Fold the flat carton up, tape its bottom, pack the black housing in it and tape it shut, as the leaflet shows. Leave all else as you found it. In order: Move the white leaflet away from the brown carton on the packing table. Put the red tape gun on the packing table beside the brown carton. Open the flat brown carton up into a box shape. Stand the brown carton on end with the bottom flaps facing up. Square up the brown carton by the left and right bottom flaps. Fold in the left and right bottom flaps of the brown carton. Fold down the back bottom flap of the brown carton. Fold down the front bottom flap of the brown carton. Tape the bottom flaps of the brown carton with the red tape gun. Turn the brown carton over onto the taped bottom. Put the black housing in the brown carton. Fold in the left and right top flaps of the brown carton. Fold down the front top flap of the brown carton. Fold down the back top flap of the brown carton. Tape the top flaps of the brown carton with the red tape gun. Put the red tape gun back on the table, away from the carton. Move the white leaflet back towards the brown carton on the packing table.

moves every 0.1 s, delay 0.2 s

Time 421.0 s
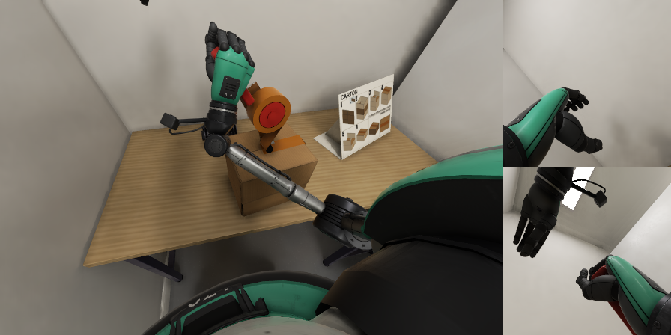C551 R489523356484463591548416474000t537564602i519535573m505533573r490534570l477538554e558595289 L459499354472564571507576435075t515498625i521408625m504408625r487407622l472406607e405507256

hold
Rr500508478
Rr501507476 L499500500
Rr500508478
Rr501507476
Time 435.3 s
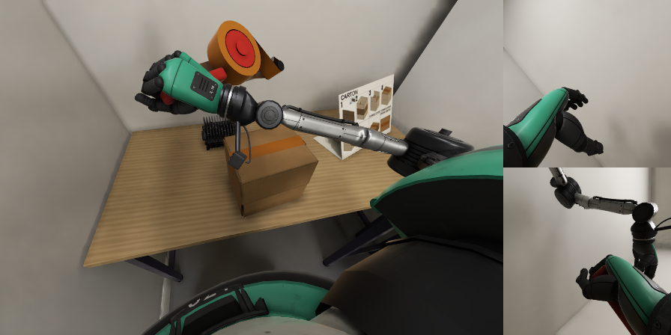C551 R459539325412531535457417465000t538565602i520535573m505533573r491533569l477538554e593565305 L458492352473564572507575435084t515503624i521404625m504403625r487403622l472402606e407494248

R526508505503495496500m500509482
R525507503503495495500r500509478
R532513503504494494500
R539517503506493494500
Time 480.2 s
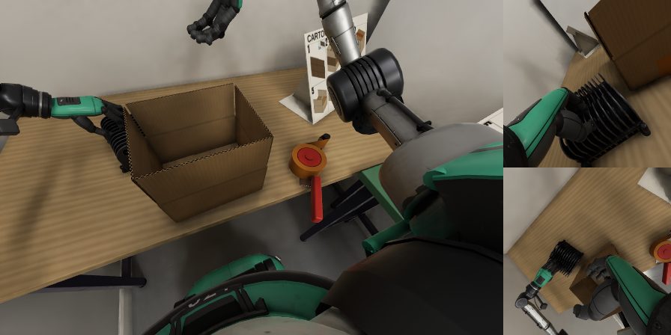C557 R475523348419540457524589538065t515506624i521587625m504587625r488588622l472590609e556539320 L410595339519597513421523444006t522460621i519441624m504438626r487417622l472423609e400558242

L500502498500495500500t493511503i502496501m500502499l501499500
Lt493519504i502488503m500493501r500496500l500494500
L500502498500500501500t494533504i501472503m499477501r500490500l500487499
Lt495543503i502466502m499471500r500486500l500484497
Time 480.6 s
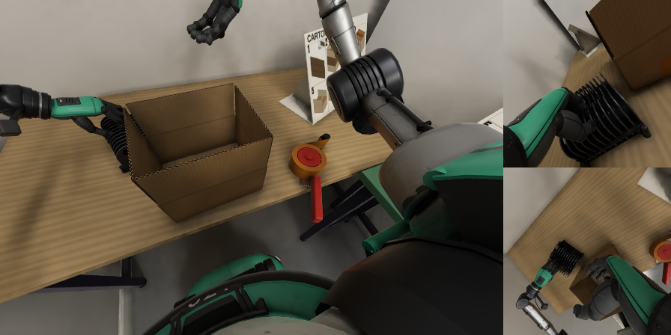C557 R475523348419540457524589538065t515506624i521587625m504587625r488588622l472590609e556539320 L410595339518597514424523439007t520461622i519441624m505437626r487416622l472422609e399559240

L499503498t495546501i502468499m500473500r500489500l500486496
Lt495548498i502479497m500480498
Lt497539493i501493498m500491498
L496506498500500500500t497536492m500497499
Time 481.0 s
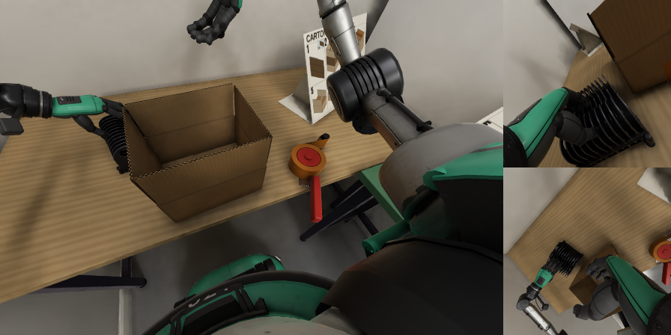C557 R475523349419540457523589538065t515506624i521587625m504587625r488588622l472590609e555539320 L410594339517597514423522440066t517487626i521406626m504407626r487402622l472403606e398558240

L496506498t497534490i500494499m500498500
Lt496533489i500492499
Lt496532488i500490498
Lt497520492i500495499m500501500
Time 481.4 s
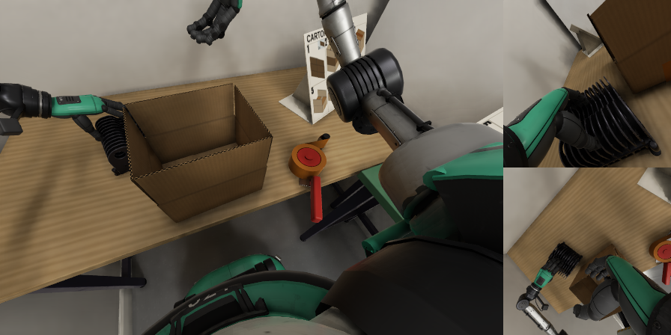C557 R475523348419540457524589538065t515506624i521587625m504587625r488588622l472590609e556539320 L411594340519597515424524440081t517501626i521408626m504402625r487401622l472402605e398559240

Lt500479504i500510501m500507500
Lt502450509i499523502m500512500
Lt503446504i499524501m500513500
Lt501456499i499518499r500508500l500506502
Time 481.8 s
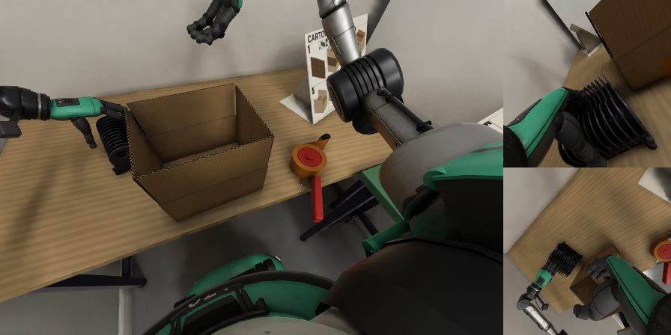C557 R475523348419540457524589538065t515506624i521587625m504587625r488588622l472590609e556539320 L410595339518597514424523440087t514509623i521409626m504406625r487401622l472402605e399559240

Rt502500501i500502500 Lt501461493i500510499m500503500r500500499l500499500
Rt523513501i501512499m500507501r500502500 Lt502465489i500523493m500515497r500516500l500510503
Rt548537491i502525494m500525500r499512499l498504499 Lt501473491i501520495m500510498l500514503
Rt552560473i504543481m500545492r498530496l494516492 Lt500480493i501504500m499503500r500500501l500509502
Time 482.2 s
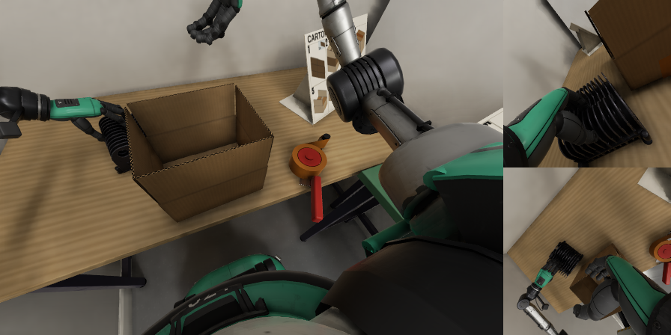C557 R475523348419540457524589538066t517507625i521589625m504587625r488588622l472590609e556539320 L409596339518597514424523439041t518476626i520424627m504415625r487405621l472404606e399559240

Rt527572458i504539477m500549482r496545483l491523487 Lt499487497i501493503m499492501l500488496
Rt494562458i503526481m500534482r496536482l491525481 Lt499491499i501492503m499491501r500495500
Rt483536476i502511490m500516488l493519483 Lt499494499
Rt486514492i501505494m500509492r499509492 Lt499494499i501499501
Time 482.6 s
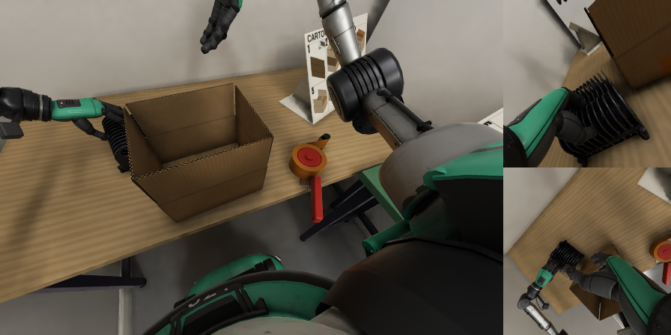C557 R475523348419540457524589538044t576578590i525635605m504640614r485628612l465608600e556539320 L410596339518597514424523439032t518469624i519426626m505418625r487408623l472406607e399559239

Rt492505498m500505494r499507494 Lt499492498i501501500m499497500
Rr500505495l499503496e503498500 Lt499493498
Re513491501 Lt498502500i501496500m499494500r500499500
Rm500499500e521483501 Lt498511501i501490500m499491500r500497500e498496500
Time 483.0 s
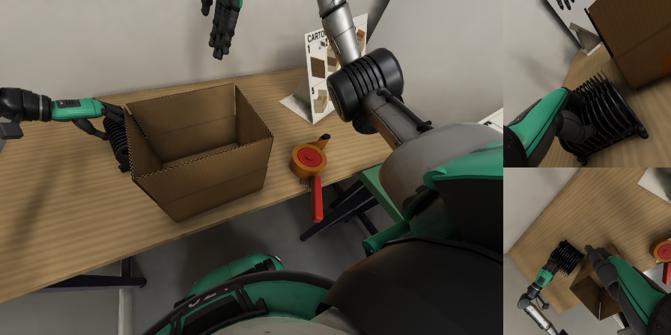C557 R475523348419540457524589538030t557603575i527643597m504652604r482644599l460621588e557539320 L410596339518597514424523439033t518469625i519424627m505417625r487407622l472401605e399559239

Rm500499500r500499500e524479500 Lt498519502i502486500m499489501r500496500
Rm500504495r500499500e523477499 Lt498502498i502513498m499512501r500500499l499525506
Rr499504495e521476498 Lt497523501i501488499m499494500r500498499l500500501
R500499499e518476497 Lt497523500i501486499
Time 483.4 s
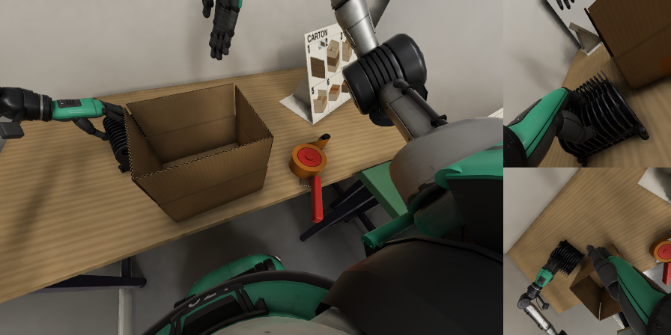C557 R475524348419540457524589538026t556604575i527643596m504648609r483640603l460621588e565531320 L410596339518597514424523440046t518474625i520418627m504409626r487404622l472402606e398558239

Re515475496 Lt497523500i501482499m500489499
Rm500499500e514476495 Lt497522499i501494499m500499500r500504501l500499500
Re513475494 Lt497516498i500503499m500506500r500507500l500505502
Rm500504495r500499500e512475493 Lt497522497i500499499m500501500r501500500l500502501
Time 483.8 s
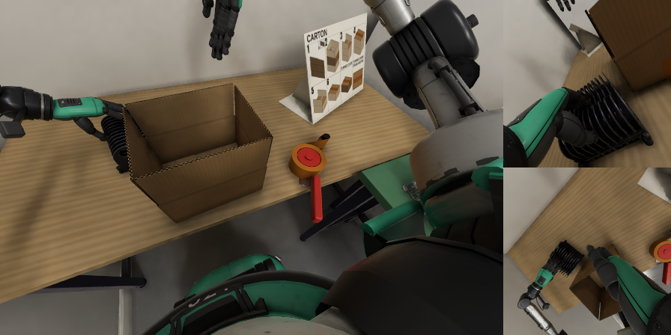C557 R475524348419540457524589538028t556604575i527643596m504650606r482642601l460621588e572521319 L411595339518597514424523440064t517484626i521406626m504404625r487403621l472402605e398558240

Rr500503496e510475493 Lt497527496i500495500m500495500r500494500l500497499
Re507476492 Lt497529496i500494500r500494500l500497499e499501499
Re505480493 Lt497528495l500498499
Lt497527493i500495499
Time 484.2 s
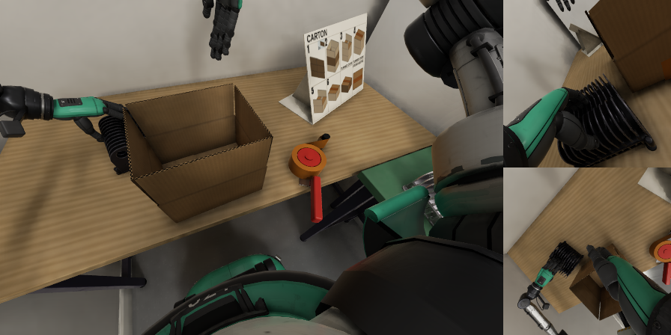C557 R475523348419540457523589538028t556604575i527643596m504650606r483641602l460621588e575510316 L411595339518597514423523440074t516494625i521405626m504404626r488402622l472402606e398558240

Rm500499500r500499500 Lt496525492i500494499
R499501499500500500500m500503496r500503496 Lt496524492i500492499
Lt496524492i500490499
Li501488498
